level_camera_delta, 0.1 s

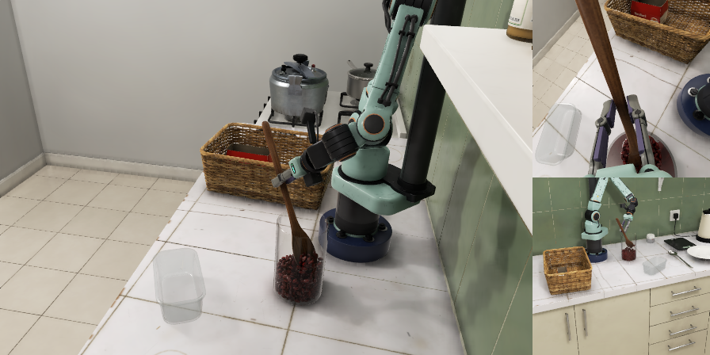R 49 410 772, -38 67 63, 86 0 51, 17. Camera 634, 1 47 88, 100 -3 0

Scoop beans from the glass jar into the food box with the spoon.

R492495513489501493483
